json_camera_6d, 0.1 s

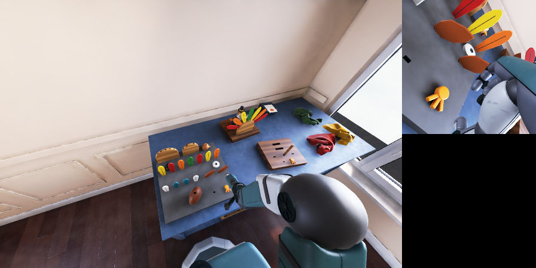R 177 295 762, 24 56 79, -31 -73 61, 32, tips 16 15 108, 15 80 110, 6 43 74. Base. Head 70 50. Camera 855, 0 -64 -77
{"arm": {"position": [0.177, 0.295, 0.762], "rotation": [-0.921, 0.390, 0.003, -0.307, -0.728, 0.613], "gripper": 0.032, "thumb": [0.016, 0.015, 0.108], "index": [0.015, 0.080, 0.110], "middle": [0.006, 0.043, 0.074]}, "base": [0.000, 0.000, 0.000], "head": [1.222, 0.874]}

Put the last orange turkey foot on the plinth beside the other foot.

{"arm": {"position": [0.159, 0.298, 0.768], "rotation": [-0.911, 0.411, -0.019, -0.338, -0.721, 0.605], "gripper": 0.032, "thumb": [0.016, 0.015, 0.108], "index": [0.015, 0.080, 0.110], "middle": [0.006, 0.043, 0.074]}, "base": [0.000, 0.000, 0.000], "head": [1.221, 0.874]}
